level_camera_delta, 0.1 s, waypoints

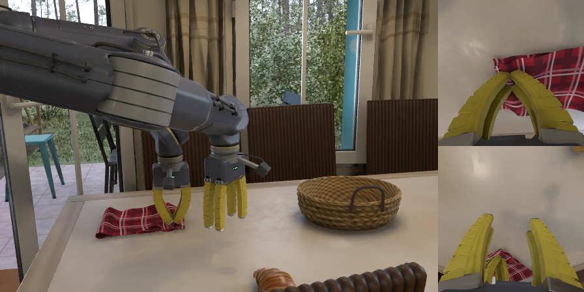R 8 390 931, 0 100 -1, -58 -1 -82, 69. L -130 445 1066, 0 100 0, -99 0 -16, 0. Camera 1225, 0 22 97, 100 2 0

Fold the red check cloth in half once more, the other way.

R500500500500500500499 L506484500500500499521
